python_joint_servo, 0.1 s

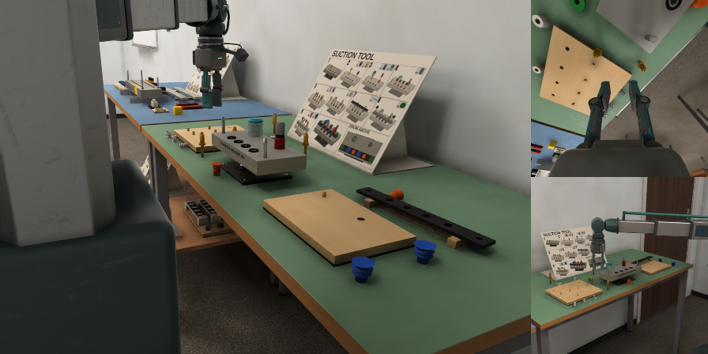R joints 36 93 168 168 0 -93 106, 691 -469 936, -1 0 -100, -61 79 0, 31. Torso joints 638. Base. Camera -391 -135 1109, 86 -39 -32, -41 -91 2
arm.servo_j([0.631, 1.616, 0.168, 0.168, -0.005, -1.618, 1.853])
arm.gripper.move(0.031)
torso.move(0.638)
base.move(0.000, 0.000, 0.000)

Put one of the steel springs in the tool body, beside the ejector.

arm.servo_j([0.566, 1.589, 0.183, 0.183, 0.003, -1.590, 1.564])
